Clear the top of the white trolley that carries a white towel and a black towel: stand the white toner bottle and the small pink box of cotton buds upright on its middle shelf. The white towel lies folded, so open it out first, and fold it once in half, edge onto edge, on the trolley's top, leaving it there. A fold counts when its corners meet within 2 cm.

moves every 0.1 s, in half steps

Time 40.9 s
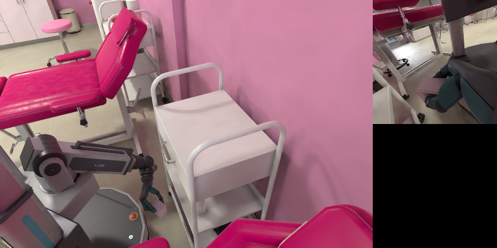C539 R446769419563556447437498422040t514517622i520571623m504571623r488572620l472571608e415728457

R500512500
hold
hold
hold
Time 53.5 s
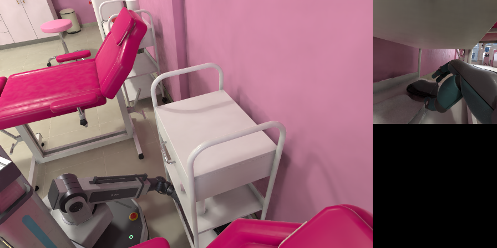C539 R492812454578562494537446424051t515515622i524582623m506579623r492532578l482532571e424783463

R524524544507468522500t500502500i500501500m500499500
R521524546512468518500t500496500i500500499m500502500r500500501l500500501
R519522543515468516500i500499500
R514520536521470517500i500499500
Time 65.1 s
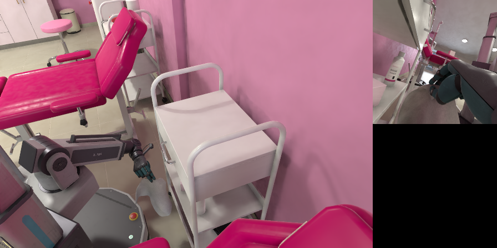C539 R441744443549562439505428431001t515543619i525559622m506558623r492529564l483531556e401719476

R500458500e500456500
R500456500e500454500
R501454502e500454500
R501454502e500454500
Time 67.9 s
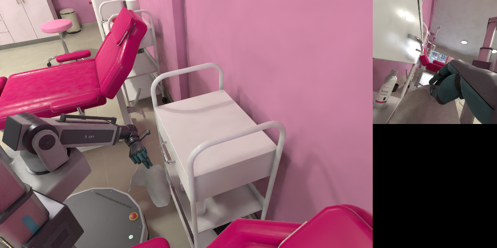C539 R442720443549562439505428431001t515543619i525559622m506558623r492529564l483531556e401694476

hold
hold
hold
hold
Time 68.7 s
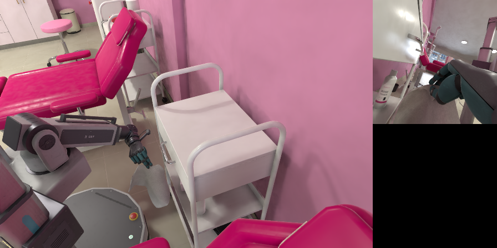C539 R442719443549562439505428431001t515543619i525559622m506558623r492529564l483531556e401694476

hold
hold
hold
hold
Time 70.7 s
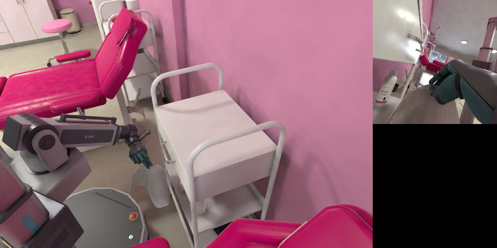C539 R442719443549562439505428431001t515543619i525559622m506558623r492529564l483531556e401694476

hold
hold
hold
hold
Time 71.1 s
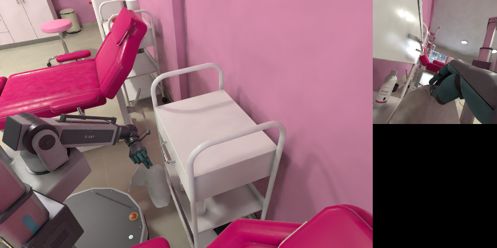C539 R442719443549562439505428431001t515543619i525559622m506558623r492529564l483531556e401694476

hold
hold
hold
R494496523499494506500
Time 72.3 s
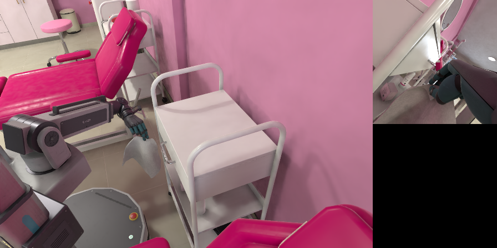C539 R435703477534579449550439439001t516542619i525559622m506558623r492529564l483531556e392673495

R482428574502480532500
R482424571501478528500
R480420568501476523500
R482414560500476519500
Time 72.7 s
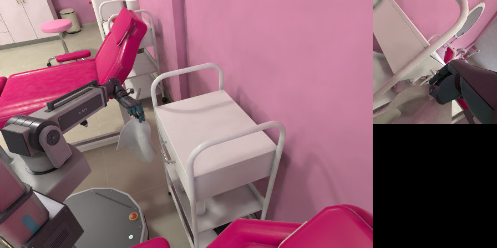C539 R430686492525585454570451448001t516542620i525559622m506557623r492529564l483531556e388654503

R486408552500476514500
R492402543499476513500
R497398535500478512500
R499396524501482509500
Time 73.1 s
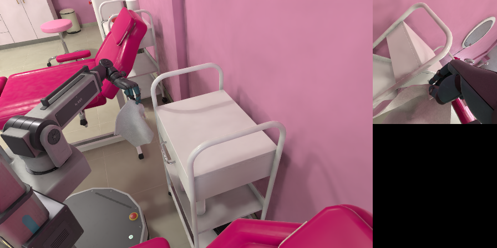C539 R428665501524588459582459460001t517542620i525559622m506557623r492529564l483531556e384635506

R500394519500482507500
R502392511500482507500
R502392503502484506500
R502392496503484505500
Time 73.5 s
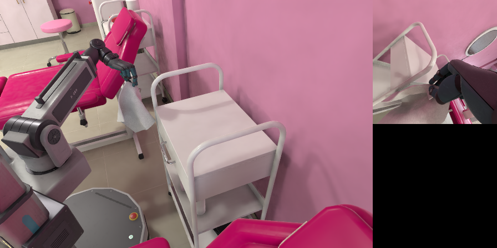C539 R428642503524590463588464470001t517542620i525559622m506557623r492529564l483531556e383614504

R502392489502486503500
R504392481504488502500
R505394475505488504500
R507398464507490503500
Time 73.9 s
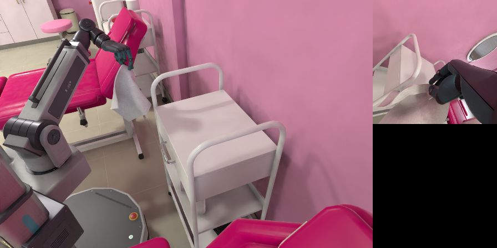C539 R428619499524592469592468477001t517542620i525559622m506557623r492529564l483531556e382594497

R511402455508494502500
R520410444508498502500
R529418435510502501500
R542430425514510500500
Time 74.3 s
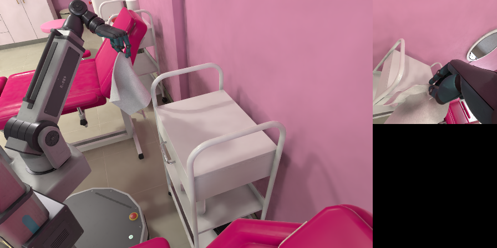C539 R433601487523595478593471475001t517542620i525559622m506557623r492529564l483531556e385577485

R553444424516516502500
R573456436517522503500
R589464449517526503500
R598476464514522503500
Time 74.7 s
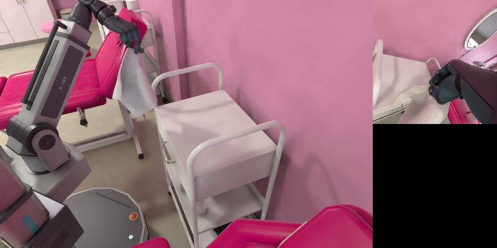C539 R448592474517598487588479458001t517542620i525559622m506556623r492529564l483531556e400566475

R601484475511516502500
R598494481508508502500
R594500483504502499500
R592506487502496499500
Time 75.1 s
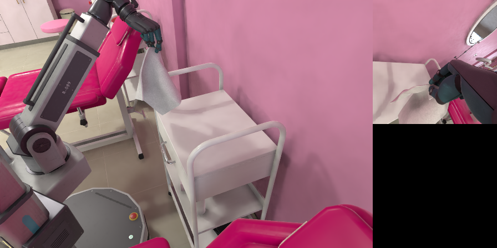C539 R468591469515599492586483453001t517542620i525559622m506556623r492529564l483531556e419562471

R587508491500492500500
R572506493499492498500
R552506495
R528504499501498497500
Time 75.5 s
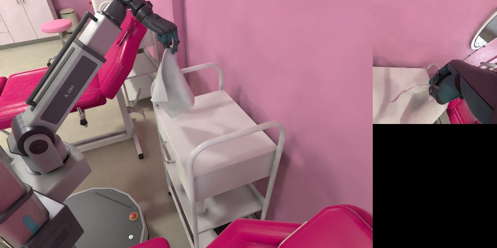C539 R481592468515599492588483456001t517542620i525559622m506556623r492529564l483531556e431562469

hold
R503500501
hold
hold
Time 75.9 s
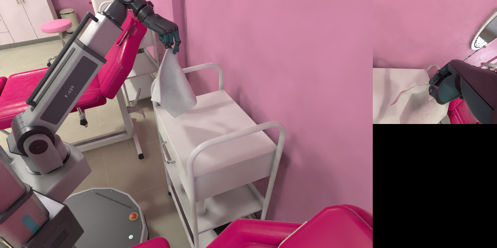C539 R482592467516598493588483457001t517542620i525559622m506556623r492529564l483531556e432562469

hold
hold
hold
hold
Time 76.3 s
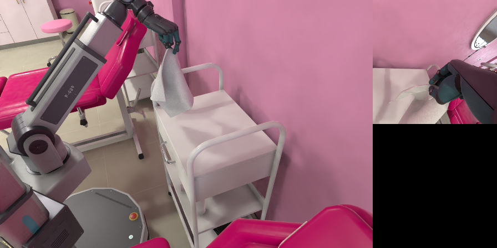C539 R482592468516598493588483457001t517542620i525559622m506556623r492529564l483531556e432563469

hold
hold
hold
hold
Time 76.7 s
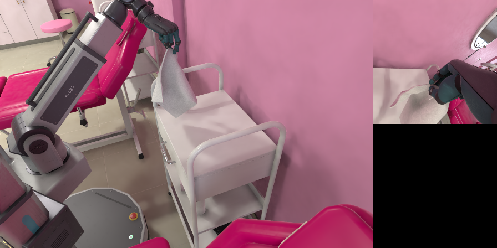C539 R482592468516598493588483457001t517542620i525559622m506556623r492529564l483531556e432563469

hold
hold
hold
hold
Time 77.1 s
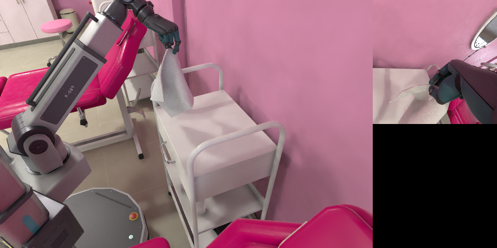C539 R482592468516598493588483457001t517542620i525559622m506556623r492529564l483531556e432563469

hold
hold
hold
hold
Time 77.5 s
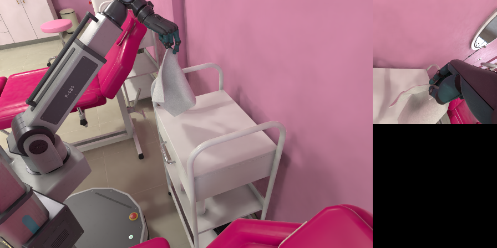C539 R482592468516598493588483457001t517542620i525559622m506556623r492529564l483531556e432563469

hold
hold
hold
hold
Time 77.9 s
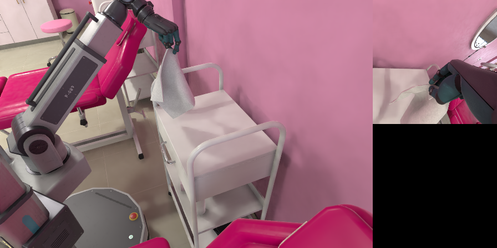C539 R482592468516598493588483457001t517542620i525559622m506556623r492529564l483531556e432563469

hold
hold
hold
hold
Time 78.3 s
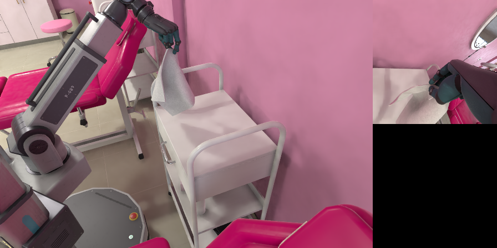C539 R482592468516598493588483457001t517542620i525559622m506556623r492529564l483531556e432563469

hold
hold
hold
hold
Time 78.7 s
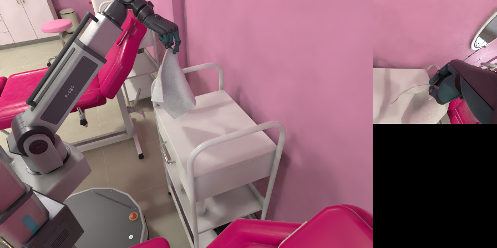C539 R482592468516598493588483457001t517542620i525559622m506556623r492529564l483531556e432563469

hold
hold
hold
hold
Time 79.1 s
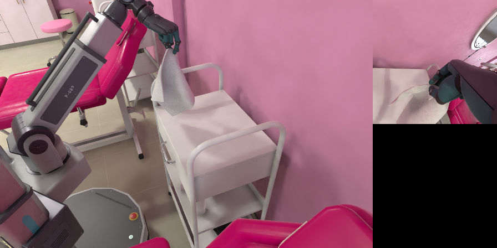C539 R482592468516598493588483457001t517542620i525559622m506556623r492529564l483531556e432563469

hold
hold
hold
hold
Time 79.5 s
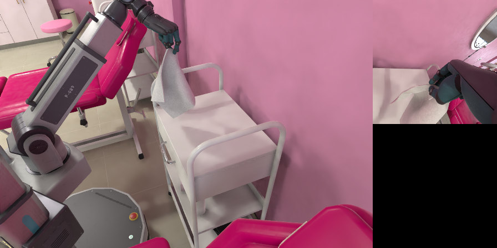C539 R482592468516598493588483457001t517542620i525559622m506556623r492529564l483531556e432563469

hold
hold
hold
hold
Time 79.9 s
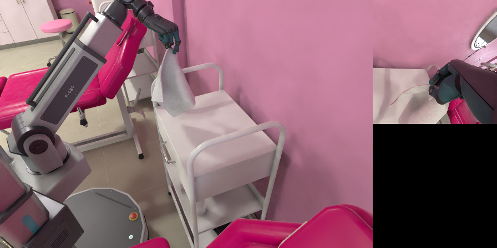C539 R482592468516598493588483457001t517542620i525559622m506556623r492529564l483531556e432563469

hold
hold
hold
hold
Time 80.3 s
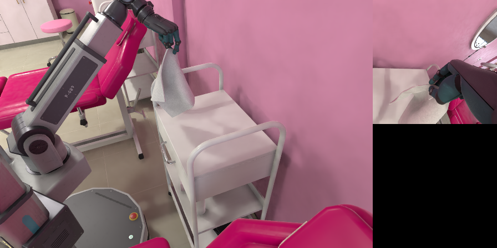C539 R482592468516598493588483457001t517542620i525559622m506556623r492529564l483531556e432563469

hold
hold
hold
hold
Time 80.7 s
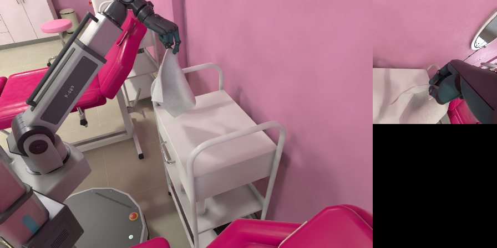C539 R482592468516598493588483457001t517542620i525559622m506556623r492529564l483531556e432563469

hold
hold
hold
hold
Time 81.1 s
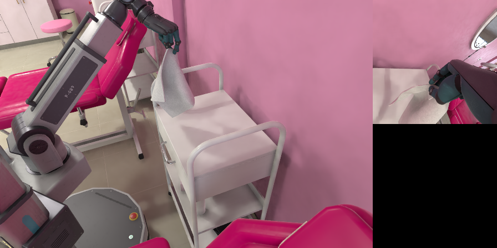C539 R482592468516598493588483457001t517542620i525559622m506556623r492529564l483531556e432563469

hold
hold
hold
hold
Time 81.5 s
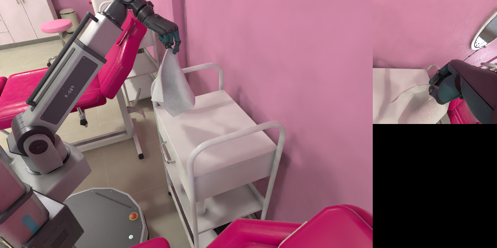C539 R482592468516598493588483457001t517542620i525559622m506556623r492529564l483531556e432563469

hold
hold
hold
hold
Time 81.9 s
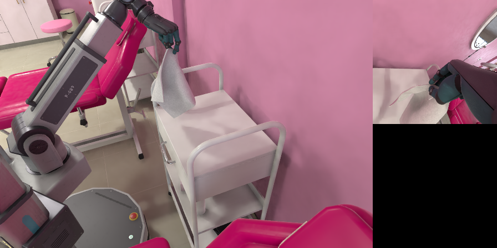C539 R482592468516598493588483457001t517542620i525559622m506556623r492529564l483531556e432563469

hold
hold
hold
hold
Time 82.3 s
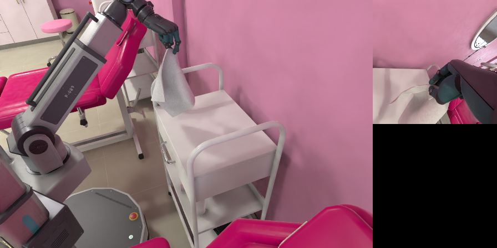C539 R482592468516598493588483457001t517542620i525559622m506556623r492529564l483531556e432563469

hold
hold
hold
hold
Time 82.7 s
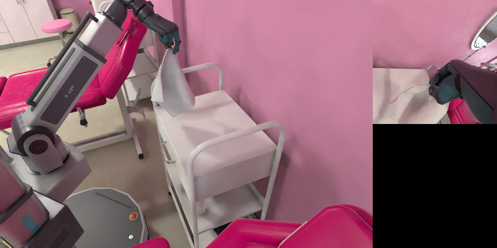C539 R482592468516598493588483457001t517542620i525559622m506556623r492529564l483531556e432563469

hold
hold
hold
hold
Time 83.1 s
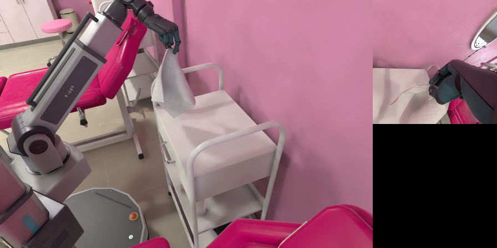C539 R482592468516598493588483457001t517542620i525559622m506556623r492529564l483531556e432563469

hold
hold
hold
hold
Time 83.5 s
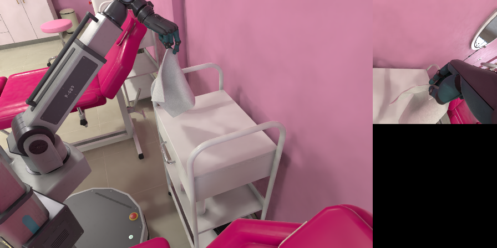C539 R482592468516598493588483457001t517542620i525559622m506556623r492529564l483531556e432563469

hold
hold
R513522501500502500500
R523544499500506500500
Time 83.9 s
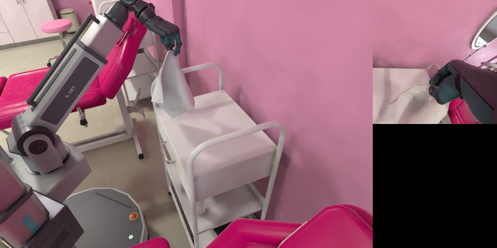C539 R484595467515598492588483456001t517542620i525559622m506556623r492529564l483531556e433564469

R534562494500506500500
R543570489500506500500
R550568481499506498500
R553566475498504497500
